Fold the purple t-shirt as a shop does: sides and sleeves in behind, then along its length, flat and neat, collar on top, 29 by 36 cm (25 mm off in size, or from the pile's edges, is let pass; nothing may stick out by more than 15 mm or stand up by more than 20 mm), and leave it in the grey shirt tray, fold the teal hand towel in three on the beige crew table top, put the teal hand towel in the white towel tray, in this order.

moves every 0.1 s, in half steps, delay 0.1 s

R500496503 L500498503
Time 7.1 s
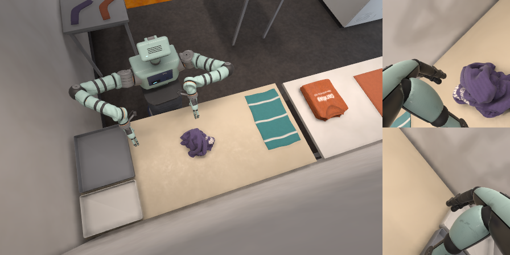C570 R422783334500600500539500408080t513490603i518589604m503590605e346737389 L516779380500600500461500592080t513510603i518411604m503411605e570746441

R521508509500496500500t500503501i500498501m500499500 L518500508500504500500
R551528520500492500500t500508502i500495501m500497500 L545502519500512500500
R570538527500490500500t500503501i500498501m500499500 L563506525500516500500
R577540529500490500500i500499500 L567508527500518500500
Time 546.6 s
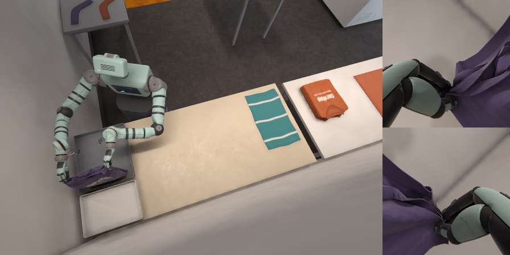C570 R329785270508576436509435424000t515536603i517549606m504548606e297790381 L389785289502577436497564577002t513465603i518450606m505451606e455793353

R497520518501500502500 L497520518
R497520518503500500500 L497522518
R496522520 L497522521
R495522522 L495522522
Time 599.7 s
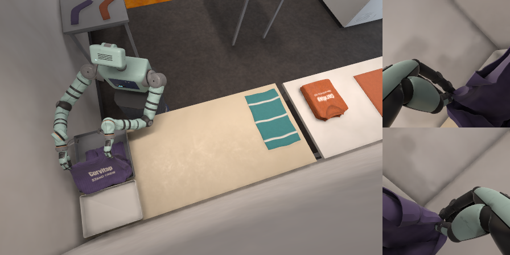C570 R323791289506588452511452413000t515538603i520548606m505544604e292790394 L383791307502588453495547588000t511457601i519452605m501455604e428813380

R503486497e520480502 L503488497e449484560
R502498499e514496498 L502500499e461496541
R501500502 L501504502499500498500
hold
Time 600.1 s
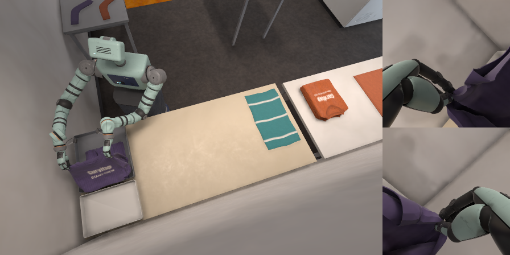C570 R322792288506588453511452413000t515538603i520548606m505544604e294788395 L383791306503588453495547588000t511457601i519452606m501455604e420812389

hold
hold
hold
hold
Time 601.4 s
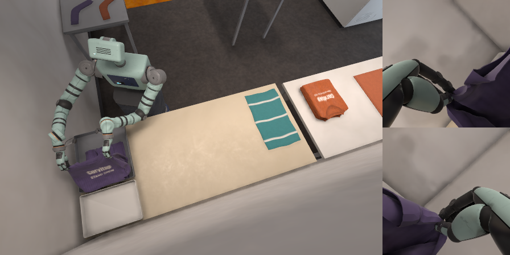C570 R323785286506587451510451413000t515538603i520548606m505544604e295785392 L384785304503587451495549587000t511457601i519452606m501455604e421809385

R508446488493500501500 L508446488493500501500e518468463
R508444491493500501500 L508446491493500501500e517466464
R506446495494500500500 L506446492494500500500e517464467
R505446496494500500500 L506446495494500500500e517464467
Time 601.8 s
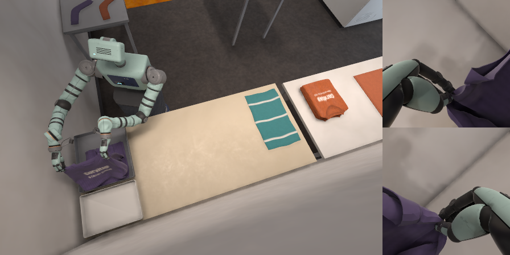C570 R324774283507585447510447416000t515538603i520548606m505544604e297780390 L384774301503585447495553585000t511457601i519452606m501455604e425801378

R505444496494500500500 L505446496493500501500e517464470
R505446496494500500500 L503446497493502501500e515462471
R504444499494500500500 L504446499494502500500e516460473
R504444502494500500500 L506446500494500500500e515460474
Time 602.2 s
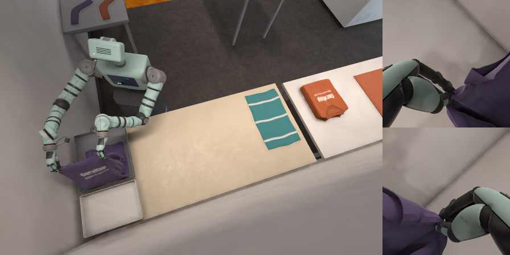C570 R325764282507583445510444418000t515538603i520548606m505544604e298774387 L385764300503583444496557582000t511457601i519452606m501455604e428793372

R503444503493500501500 L504446502494500500500e513458475
R501444504493500501500 L502446506494500500500e513458478
R501444507494500500500 L502444509496502501500e513456481
R501446510496500498500 L501444510496502501500e511456482
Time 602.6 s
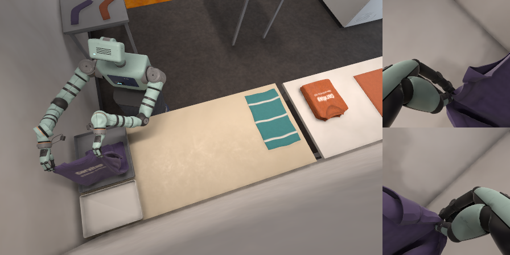C570 R324752282507580441510440420000t515538603i520548606m505544604e299769386 L385752301503580441496560580000t511457601i519452606m501455604e430784367

R502444514496500498500 L500444513496502501500e510456484
R499444517494500500500 L500444516494502500500e508456485
R497442518 L497442518494502500500e508454488
R497444521496500501500 L498444520496502501500e511450488
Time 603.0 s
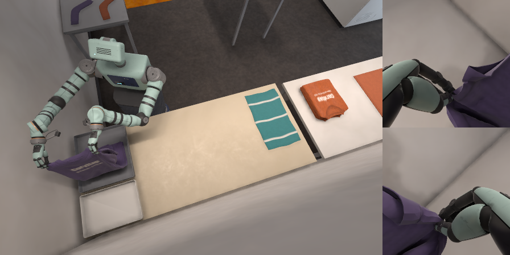C570 R323739285508578438510438422000t515538603i520548606m505544604e298763386 L384739304502578437497563578000t511457601i519452606m501455604e432774364

R498444523494500500500 L498444523496502501500e508452491
R498444523494500500500 L498444523494502500500e505454493
R498444523494500500500 L498446523494502500500e506454495
R497446521 L498446523496502501500e499458498
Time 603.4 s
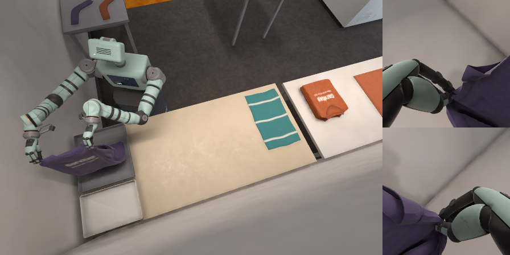C570 R322729289508576435509435425000t515538603i520548606m505544604e297758387 L383729307502576435498565576000t511457601i519452606m501455604e433764362

R497450521497500500500 L498450520496502501500e491468502
R499468514497500500500 L499470514e494482502
L501488507
hold
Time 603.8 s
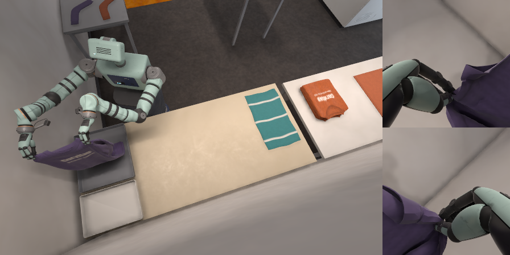C570 R321722291508575434509434426000t515538603i520548606m505544604e297755387 L382722310501575433499567575000t511457601i519452606m501455604e432759363

hold
L504498502
hold
R505496506
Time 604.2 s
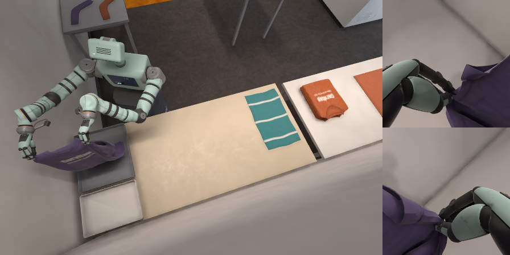C570 R322722291508575434509434426000t515538603i520548606m505544604e297755387 L382722310501575433499567575000t511457601i519452606m501455604e432759363

L505498503
hold
hold
hold
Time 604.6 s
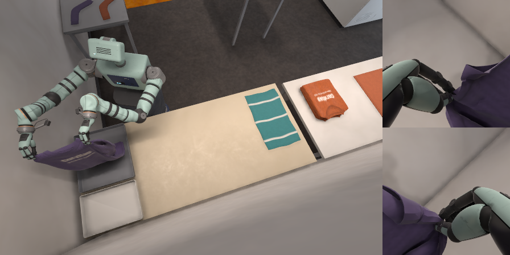C570 R322722291508575434509434426000t515538603i520548606m505544604e297755387 L382723310501575433499567574000t511457601i519452606m501455604e432760363

hold
hold
hold
hold
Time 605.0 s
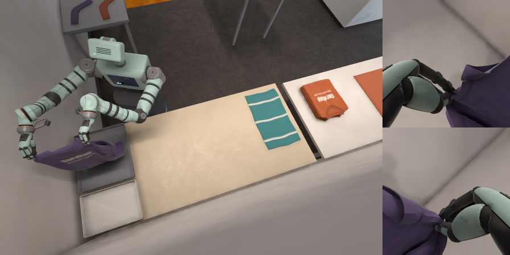C570 R322722291508575434509434426000t515538603i520548606m505544604e297755387 L382723310501575433499567575000t511457601i519452606m501455604e432760363

R500474513498500501500 L500476513
R498454523497500500500 L498454523497502500500
R496448529 L498446528
R496448532497500500500 L498448528497502500500
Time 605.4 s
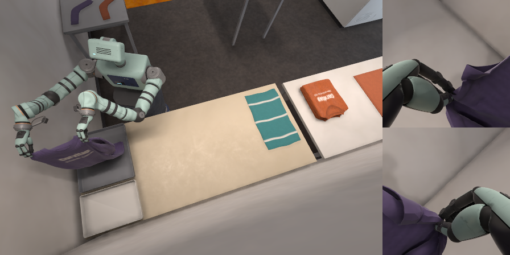C570 R321715295508574433509433426000t515538603i520548606m505544604e296751388 L381715313501574433500567574000t511457601i519452606m501455604e429755364

R496450532 L498450528496504501500e494466505
R496450532497500500500 L498452528e501460504
R498452531 L501452526497502500500
R498452531497500500500 L501452526497504500500
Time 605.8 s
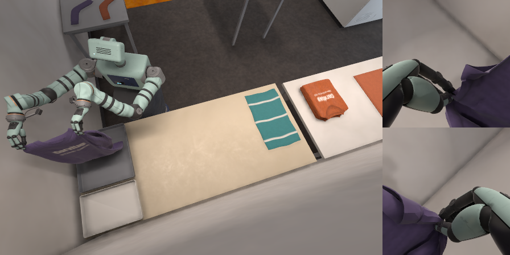C570 R319704302509573432509431428000t515538603i520548606m505544604e295746390 L380704319499572431502569572000t511457601i519452606m501455604e427747365

R499452530 L500454524
R501454528497500500500 L501454523496502501500
R500456524 L504456517496504501500
R501456520498500501500 L506458510
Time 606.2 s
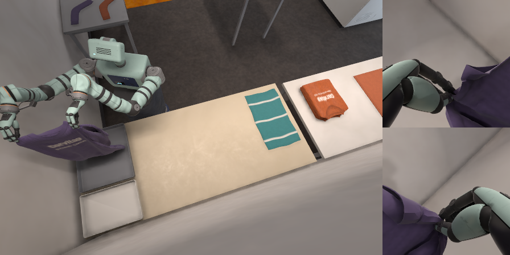C570 R318695307509572431509430429000t515538603i520548606m505544604e296740391 L379695322497571430503570571000t511457601i519452606m501455604e426740368

R506454516 L508456506498504501500
R507456515498502501500 L510456505498506501500
R510456515 L513456502498508501500
R511454516500502500500 L515456503499508498500e516464507
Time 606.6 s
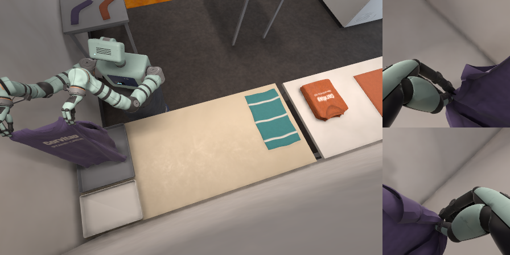C570 R319686309508571430508430429000t515538603i520548606m505544604e299733392 L380686323494571430506571571000t511457601i519452606m501455604e427732370

R513458518500502500500 L517458501499506498500e519468507
R514462520498504501500 L518462500498506501500e518474506
R514470520 L518472500498508501500
R516478518499502498500 L517480498498508501500
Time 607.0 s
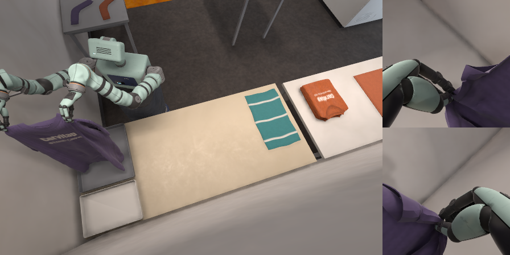C570 R321678313507571430507430429000t515538603i520548606m505544604e302727393 L384679322491571430510571570000t511457601i519452606m501455604e430726371

R510488512 L513488500
L507494502
L503496503500500500500
hold
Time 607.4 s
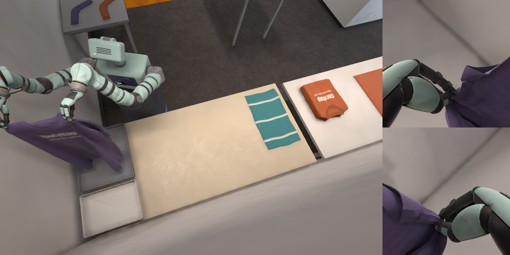C570 R322677314507571430506430429000t515538603i520548606m505544604e302726393 L385677321489571430511571570000t511457601i519452606m501455604e431725371

hold
hold
hold
hold
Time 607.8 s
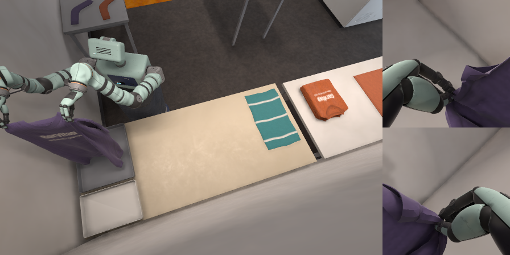C570 R322677314507571430506430429000t515538603i520548606m505544604e302726393 L385677322489571430511571570000t511457601i519452606m501455604e431725371

hold
hold
hold
hold
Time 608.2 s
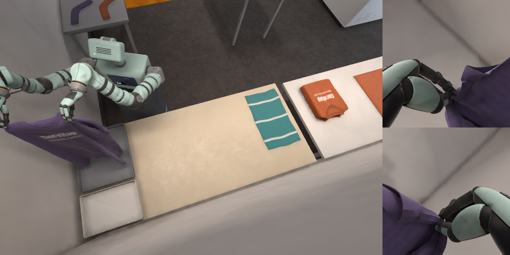C570 R322677314507571430506430429000t515538603i520548606m505544604e302726393 L385677322489571430511571570000t511457601i519452606m501455604e431725371

hold
hold
hold
hold
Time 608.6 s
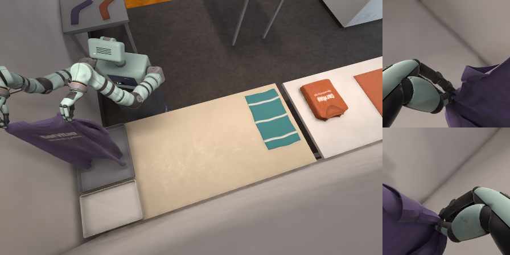C570 R322677314507571430506430429000t515538603i520548606m505544604e302726393 L385677322489571430511571570000t511457601i519452606m501455604e431725371

hold
hold
hold
hold
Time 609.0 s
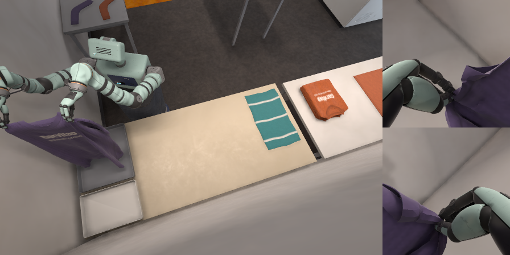C570 R322677314507571430506430429000t515538603i520548606m505544604e302726393 L385677322489571430511571570000t511457601i519452606m501455604e431725371

hold
hold
hold
hold
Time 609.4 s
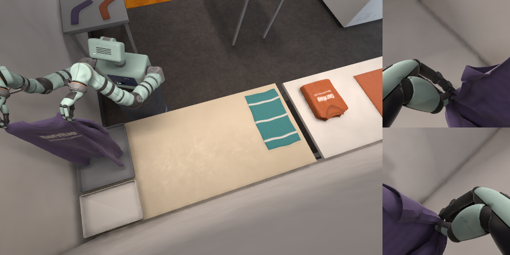C570 R322677314507571430506430429000t515538603i520548606m505544604e302726393 L385677322489571430511571570000t511457601i519452606m501455604e431725371

hold
hold
hold
hold
